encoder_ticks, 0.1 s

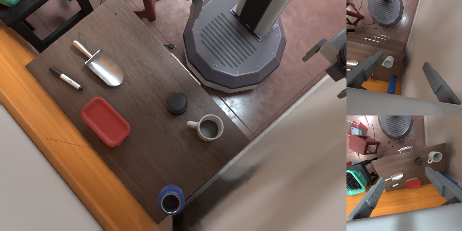R joints 140 -1 -106 83 -81 52 170, 449 28 458, 0 0 -100, -2 100 0, 104. L joints 142 -19 90 130 64 47 147, 301 375 413, 0 0 -100, 0 100 0, 104. Torso joints 743. Camera 696 305 1178, -9 -11 -99, -75 66 0
3645,2036,837,2992,1132,2636,3978,104,3666,1836,3076,3532,2780,2582,3721,104,743

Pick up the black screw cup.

3600,2044,843,3022,1175,2571,3961,104,3665,1836,3078,3531,2780,2580,3723,104,744
